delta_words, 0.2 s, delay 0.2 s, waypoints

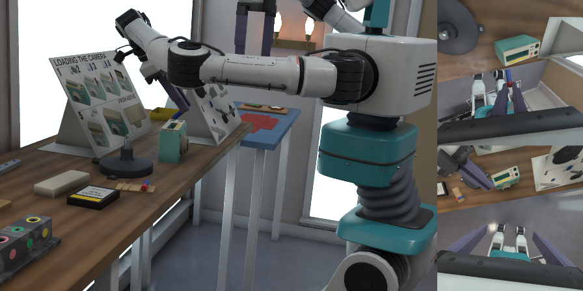R 101 119 1443, 0 100 0, 55 0 83, 128. L -73 261 1425, 55 80 26, 6 -35 94, 13. Base. Camera 430, 2 25 97, 100 -8 0

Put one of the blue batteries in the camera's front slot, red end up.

R right 0 tipaway 0 L left 8 up 14 away 39 ccw 13 tipright 12 close 4 B499500500
